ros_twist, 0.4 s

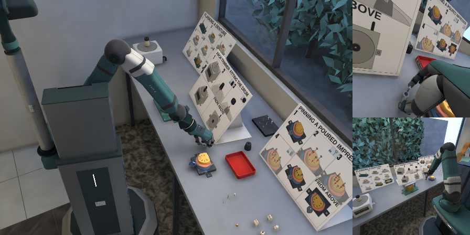R -90 -513 829, 15 -11 -98, -53 -84 2, 21, tips 15 21 124, 16 71 126, 6 44 64. Base. Camera -1128 -163 1940, 74 -15 -66, -20 -98 0

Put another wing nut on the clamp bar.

twist: {linear: {x: 0.009, y: 0.006, z: 0.059}, angular: {x: 0.00, y: -0.01, z: 0.02}}
gripper: {position: 0.006}
thumb: {thumb_x: 0.000, thumb_y: 0.000, thumb_z: 0.000}
index: {index_x: 0.000, index_y: 0.000, index_z: 0.000}
middle: {middle_x: 0.000, middle_y: 0.003, middle_z: -0.004}
cmd_vel: {linear: {x: 0.000, y: 0.000}, angular: {z: 0.000}}
